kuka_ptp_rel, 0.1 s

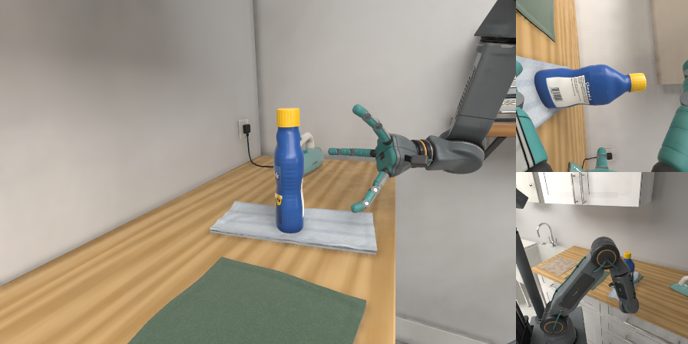R joints 7 32 134 -46 -106 83, 486 198 167, 30 95 1, 55 -18 81, 142, tips 0 -108 127, 96 55 128, -96 55 128. Torso joints 499. Camera 29 522 304, 92 -28 -28, -31 -95 -6

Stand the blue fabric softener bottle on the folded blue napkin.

END
